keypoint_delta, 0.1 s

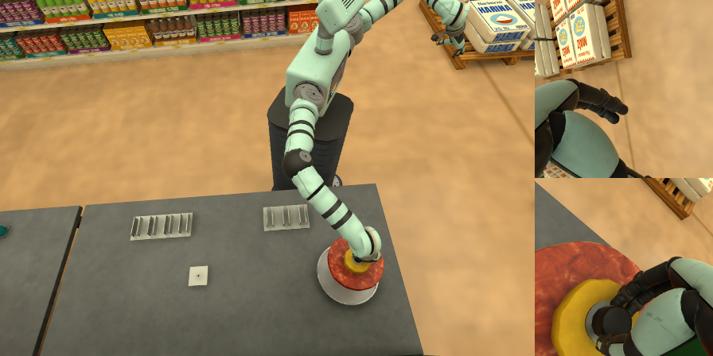R 251 993 265, -34 94 3, 94 34 -9, 24, tips 12 21 104, 20 58 105, 5 58 105. L 712 812 1093, 0 80 60, -80 -36 48, 75, tips 13 4 104, 20 -83 106, 5 -83 105. Base. Camera 2051, -6 86 51, 100 6 0

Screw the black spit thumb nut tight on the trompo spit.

R495501484525505539491495522t503512497i499493498m501493498 L500500500t500501500m500500500 B500500500
